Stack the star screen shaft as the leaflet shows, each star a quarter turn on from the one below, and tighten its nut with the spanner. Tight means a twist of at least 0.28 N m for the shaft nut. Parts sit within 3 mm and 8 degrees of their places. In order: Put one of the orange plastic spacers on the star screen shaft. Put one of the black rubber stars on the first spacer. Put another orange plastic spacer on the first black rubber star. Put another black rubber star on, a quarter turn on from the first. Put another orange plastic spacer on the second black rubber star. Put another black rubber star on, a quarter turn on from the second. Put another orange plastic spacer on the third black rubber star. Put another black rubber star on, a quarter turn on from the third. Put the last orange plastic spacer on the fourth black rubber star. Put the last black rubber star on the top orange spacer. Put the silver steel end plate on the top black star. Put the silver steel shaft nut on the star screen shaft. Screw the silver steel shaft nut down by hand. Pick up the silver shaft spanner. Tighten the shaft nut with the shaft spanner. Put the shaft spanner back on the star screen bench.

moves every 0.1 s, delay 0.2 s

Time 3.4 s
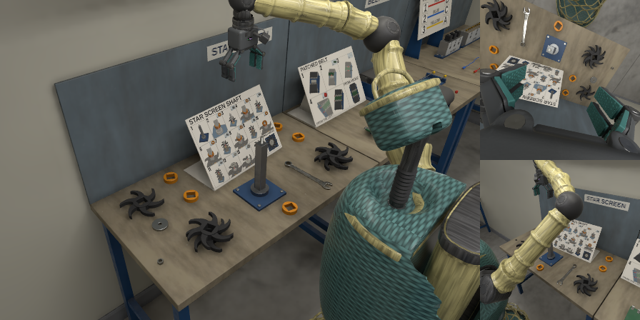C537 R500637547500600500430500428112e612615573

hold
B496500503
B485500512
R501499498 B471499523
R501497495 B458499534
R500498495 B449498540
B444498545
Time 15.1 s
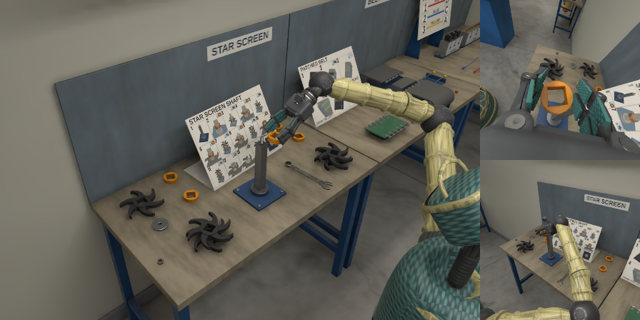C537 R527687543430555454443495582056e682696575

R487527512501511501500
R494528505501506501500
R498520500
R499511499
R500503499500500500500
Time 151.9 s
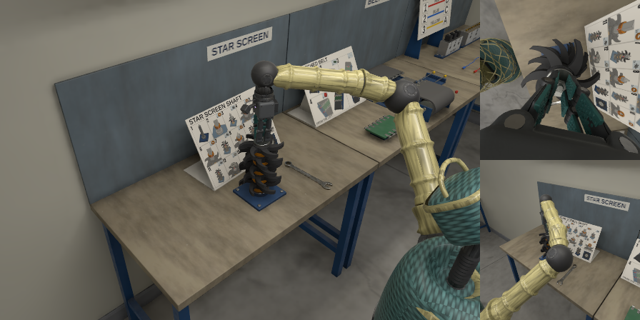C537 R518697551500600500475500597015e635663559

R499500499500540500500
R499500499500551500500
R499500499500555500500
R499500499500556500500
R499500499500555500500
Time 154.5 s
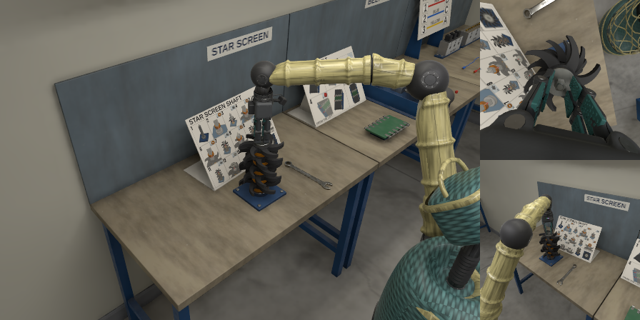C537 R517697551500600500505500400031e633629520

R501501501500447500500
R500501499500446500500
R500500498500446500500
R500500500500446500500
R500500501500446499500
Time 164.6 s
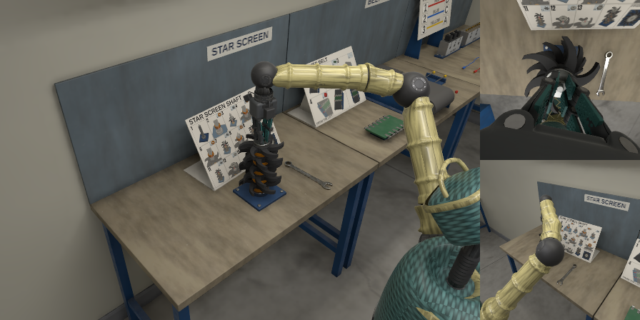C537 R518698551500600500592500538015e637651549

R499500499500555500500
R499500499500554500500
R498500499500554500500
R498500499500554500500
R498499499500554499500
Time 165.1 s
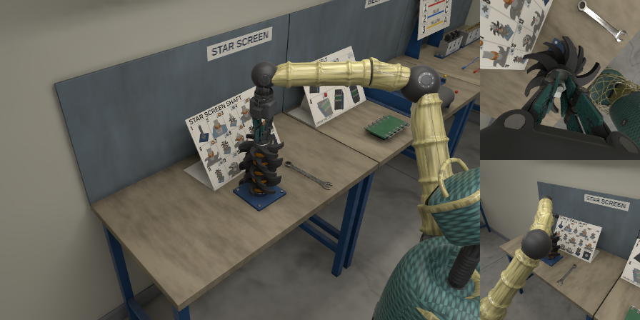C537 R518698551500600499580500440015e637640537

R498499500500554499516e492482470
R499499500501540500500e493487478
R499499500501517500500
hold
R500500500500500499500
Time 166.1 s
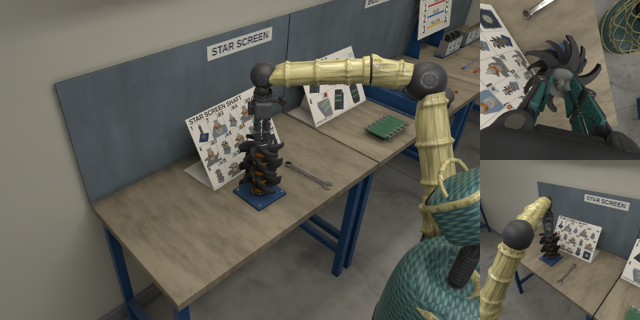C537 R517698551500600500504500400031e634630522

R500500499500477500500
R500500499500456500500
R501501500500447500500
R500500500500446500500
R500500499500446500500
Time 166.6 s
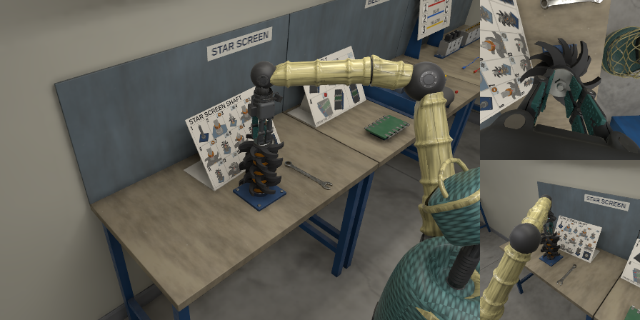C537 R517697551500600500547500412031e635634528

R500501500500445500500
R500501500500445500500
R500500500500446500500
R500500499500446500500
R500500499500446499500
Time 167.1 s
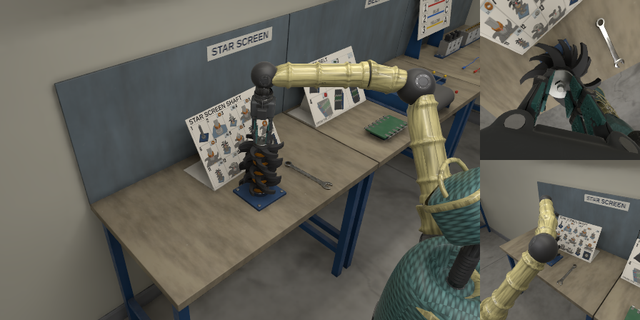C537 R518698551500600500600500497031e638645543

R500500499500446499500
R500500499499445500500
R500500499499445500500
R500500500500446500500
R499500499500447500500
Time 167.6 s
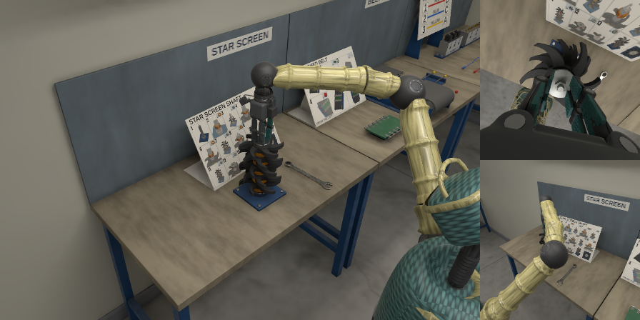C537 R518698551500600500553500585031e637656553

R500500499500448500500
R500500500500448500500
R500500500500448500500
R500500499500448500500
R501500499500448500500
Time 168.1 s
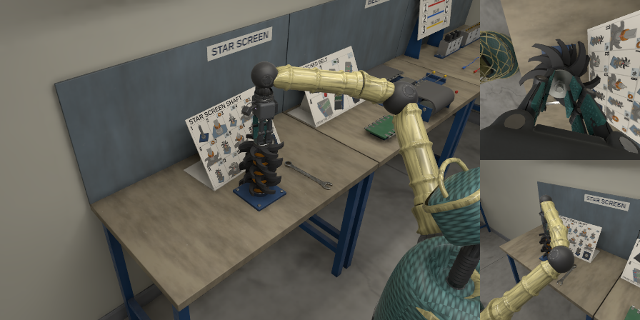C537 R517698551500600500457500590031e635665560

R500500499500448500500
R499500499500448499500
R499500500500449499500
R500500500500449500500
R501500500500448500500
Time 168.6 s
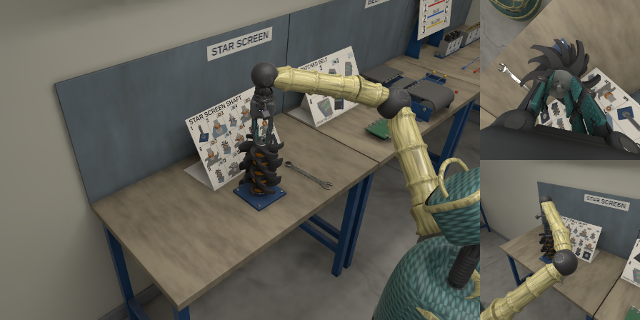C537 R517698551500600500401500513031e633672565

R500500499500448500500
R499500498500458500500
R499499499500479500500
hold
hold
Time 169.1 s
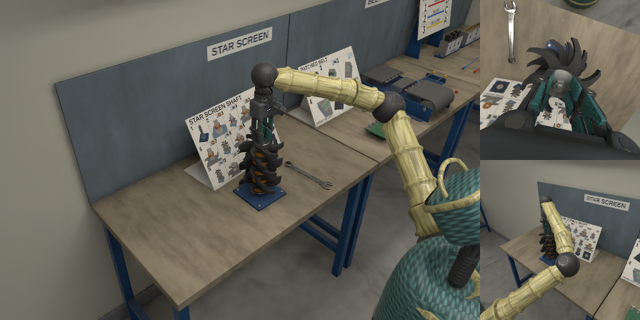C537 R518698551500600500426500433031e630678568

R500500499500500500469
hold
hold
hold
hold
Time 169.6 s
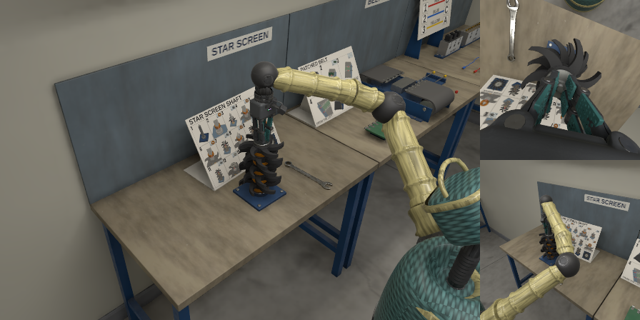C537 R518698551500600499427500432015e630679568

hold
R499499499500510500500
R499499499500531500500
R500499499501547500500e503492496
R500499499501552500500
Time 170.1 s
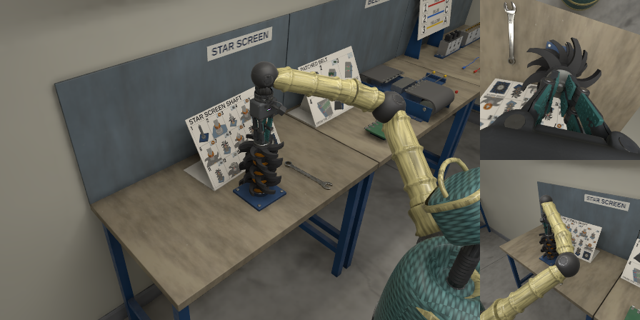C537 R518698551500600499419500441015e630678568

R499499499500552500500
R499499498500552500500
R499499498500552500500
R499499499500552500500
R499499499500553500500
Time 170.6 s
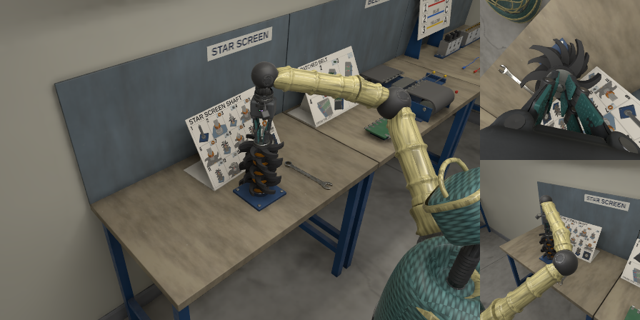C537 R518698551500600500406500535015e633673565

R499499499500553500500
R499499500500552500500
R499499499500552500500
R499499499500552500500
R499499499500553500500
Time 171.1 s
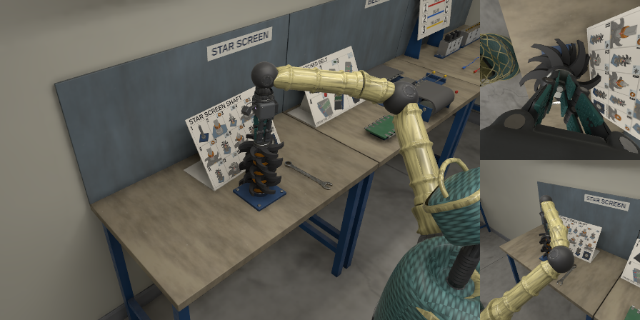C537 R518698551500600500479500598015e635665560

R499500499500554500500
R499500499500555500500
R499500499500555500500
R499499499500555500500e501483485
R499499499500553500516
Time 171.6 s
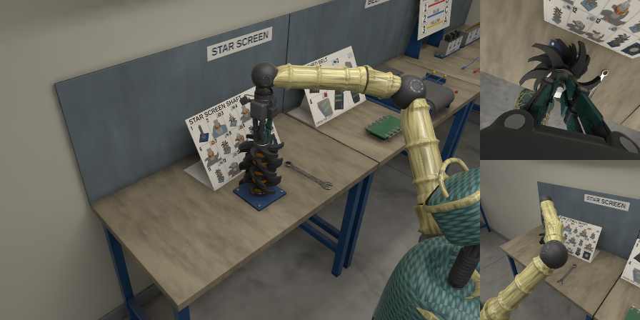C537 R518698551500600500572500569015e637656553

R499499499500536500500
R499499499500514500500
R500500500500503500500
R500500500
hold
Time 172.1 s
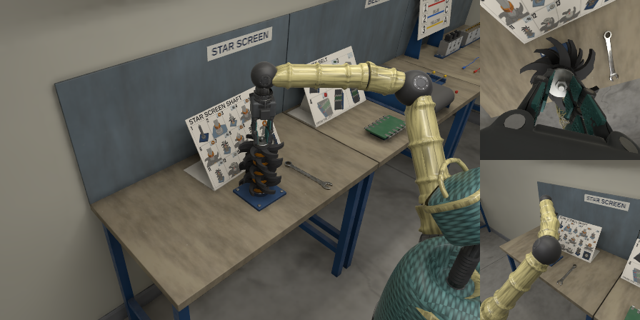C537 R517698551500600500599500512031e638649547

hold
R500500500
hold
R500500500500498500500
R500500499500482500500
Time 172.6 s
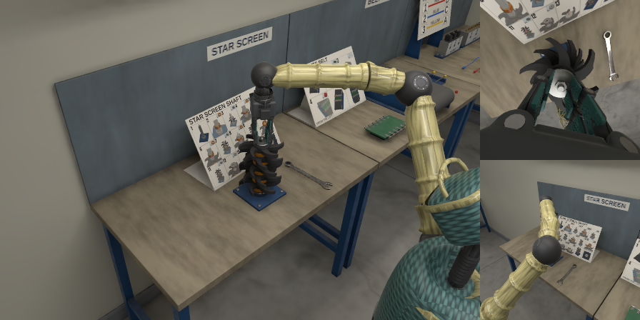C537 R518698551500600500599500512031e637648546

R500500499500461500500
R500500500500450500500
R500500500500447500500
R500500499500447500500
R500500499500448500500
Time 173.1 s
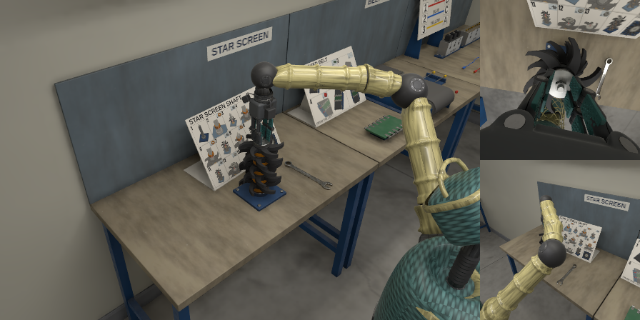C537 R518698551500600500575500566031e637654551

R500500500500448500500
R499500500500447500500
R499500500500447500500
R499500500500447500500
R500500500500447500500
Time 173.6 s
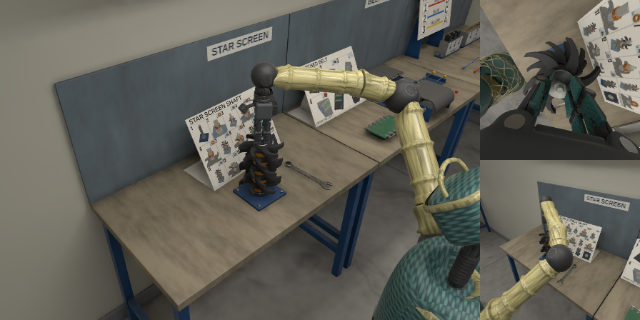C537 R517698551500600500485500599031e635663559

R500500500500448500500
R500500500500448500500
R500500499500447500500
R501500499500447500500
R501499500500448500500
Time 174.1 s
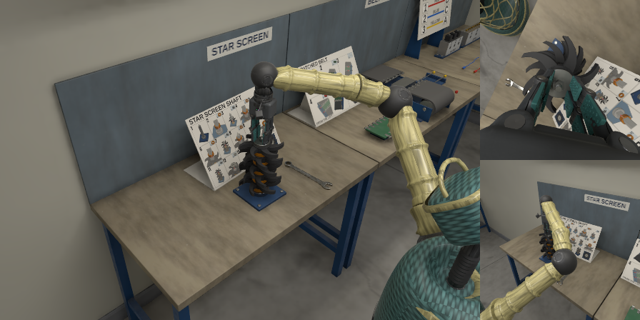C537 R517698551499600500408500540031e633671564

R500500500500448500500
R499500499501447500500
R499500498501447500500
R500500498500447499500
R500500499500447499500e493514506
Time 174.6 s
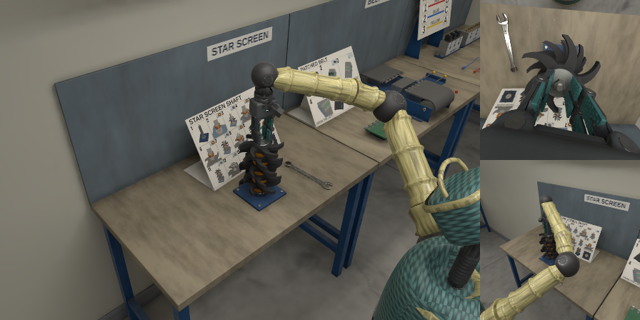C537 R517698551499600500417499444031e631677568

R500500499500449500500
R500500499500466500500
R500499499500487500500
R500499499
R500500500500500500469
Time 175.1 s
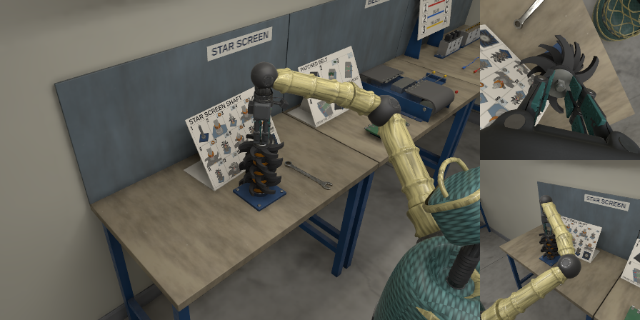C537 R518698551500600500484500401031e628683570

R500500500
hold
hold
R499499499
hold
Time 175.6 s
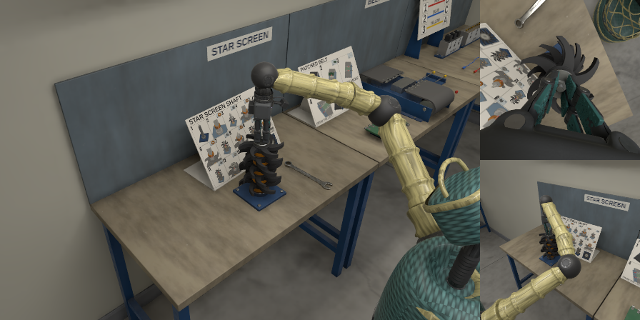C537 R518698551500600500484500401015e628684570

R499499499500501500500
R499499499500515500500
R499499499500532500500e508481491
R499499499500541500500e514467484
R499500499500544500500e511471486
R499500499500544500500
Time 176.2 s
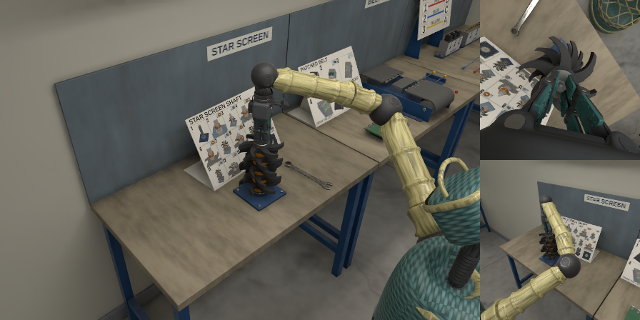C537 R518698551500600500462500407015e630680569

R499499499501543500500
R499500499501543500500
R499500499500543500516
R499500499500529500500
R499499499501511500500
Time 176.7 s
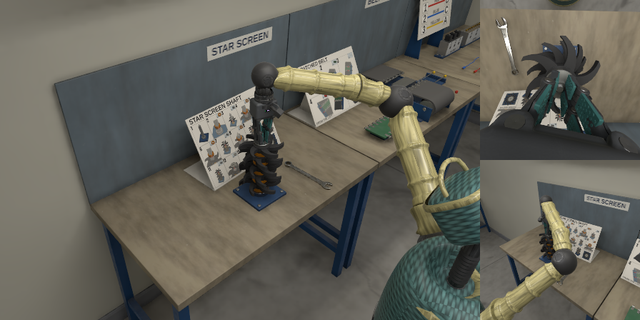C537 R518698551500600500407500464015e634670563

hold
hold
R500500500500500500500
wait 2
R500489500500499500500
R504479501500497500505
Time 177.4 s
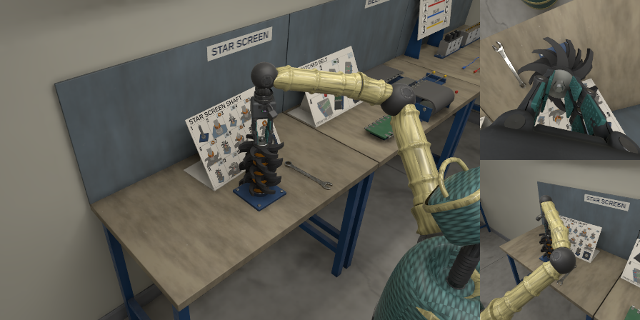C537 R517698551500600500401500489031e634668562

R520478504500494500500
R537484509500492500500
R547495514500491500500
R549507515500490500500
R547517518500489499500
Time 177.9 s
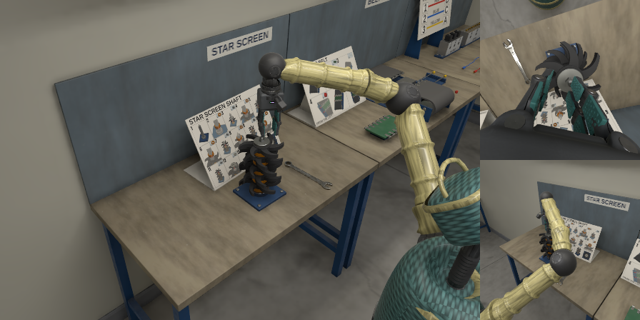C537 R526690553499600500402499481036e641667563

R545523521500488499500
R539529520500488499500
R534535517500488499500
R529541512500488499500
R526544508499488499500
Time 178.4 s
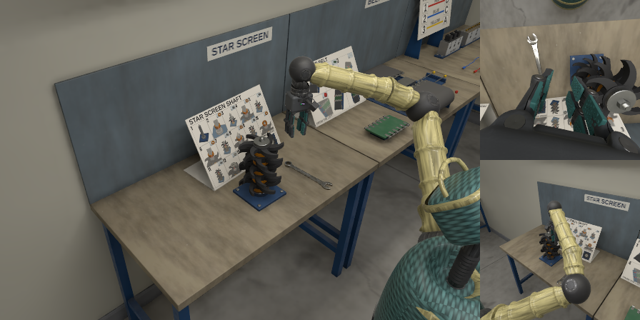C537 R551700563499600500408499461036e664682572

R525546507500488499500
R525547508500489500500
R525546507500489500500
R524545506500489500500
R520541504500491499500
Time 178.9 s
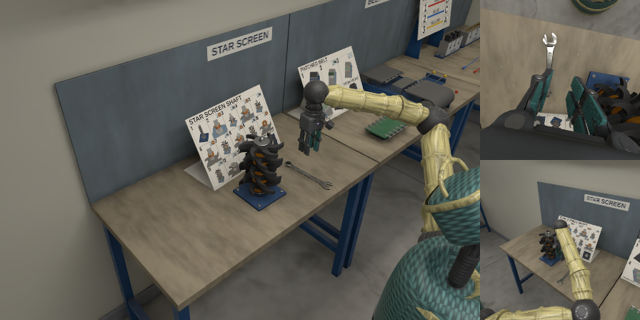C537 R566724569500600500419500441036e681701577

R516535503500493499500
R508526501500496500500
R502517499500498500500
R500508499
R500502499
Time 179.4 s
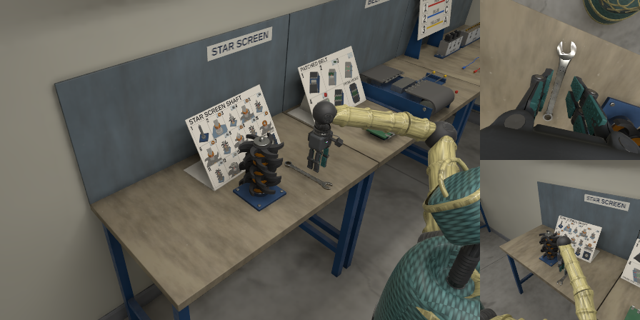C537 R575745572500600500429500430036e692716578

hold
hold
R499506500
R498513501500499500500
R498520502
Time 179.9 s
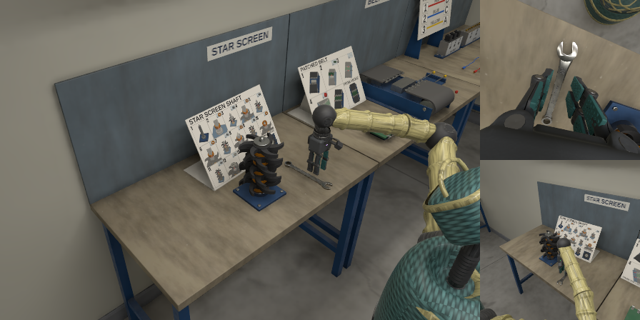C537 R575748571500600500429500429036e692717578

R498523502500499500500
R499521500
R500516499
R501508499
hold
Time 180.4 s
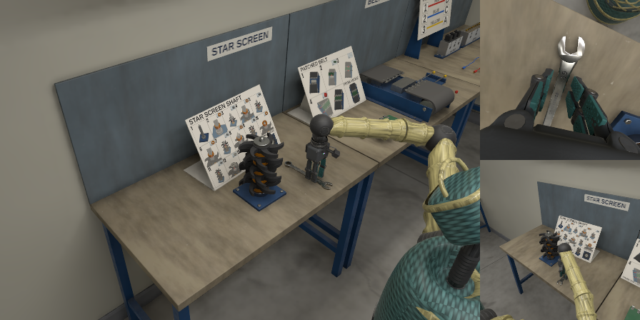C537 R575759572500600500430500428036e693719579

hold
R499499499500500500464
hold
hold
hold
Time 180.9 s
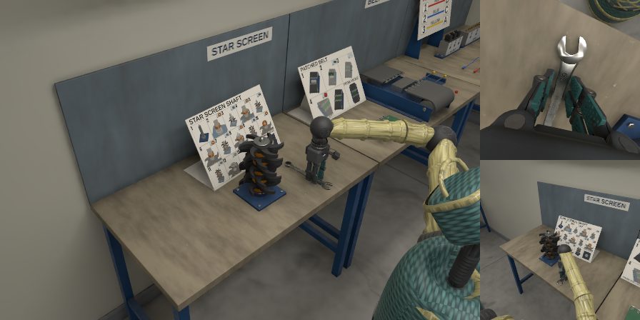C537 R575760572500600500430500428023e693720579

hold
hold
R500490500
R499478500
R492465500500499500500
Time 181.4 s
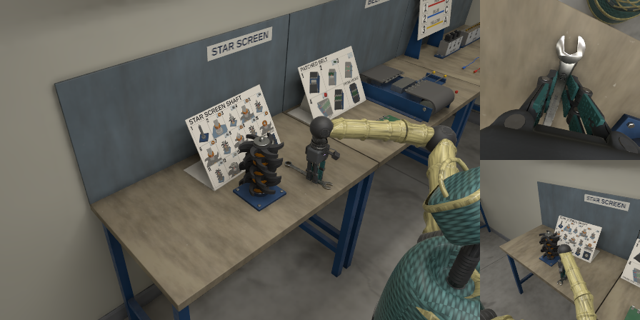C537 R575760572500600500430500428022e693720579

R485456501
R480453501500498500500e477474501
R478453501
R477456502501499500500
R476456503501498500500
